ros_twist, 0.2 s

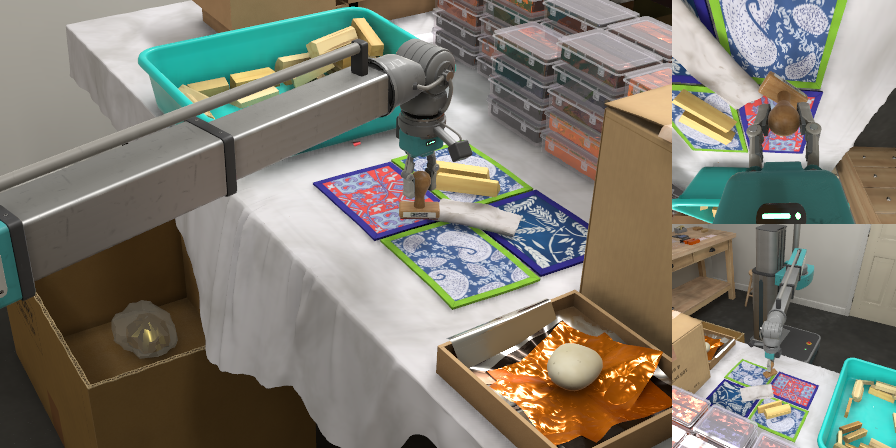R 287 -968 86, -1 0 -100, -11 99 0, 29. Camera -865 -162 888, 74 -42 -53, -50 -87 -1

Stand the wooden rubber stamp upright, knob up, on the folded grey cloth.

twist: {linear: {x: -0.029, y: -0.197, z: 0.001}, angular: {x: 0.03, y: -0.01, z: -0.56}}
gripper: {position: 0.000}
